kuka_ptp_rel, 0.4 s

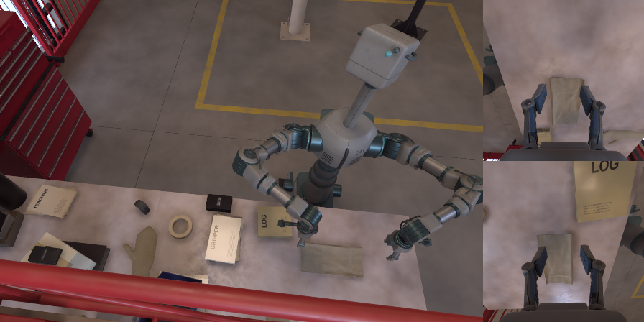R joints 129 38 -111 102 -67 85 -33, 500 -170 482, -1 0 -100, -100 -1 1, 59. L joints 125 41 -104 99 -71 90 -34, 512 189 487, -1 0 -100, 100 1 -1, 60. Torso joints 231. Base. Camera 940 -355 1727, -53 -7 -84, -12 99 -1

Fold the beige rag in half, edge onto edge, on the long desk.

END
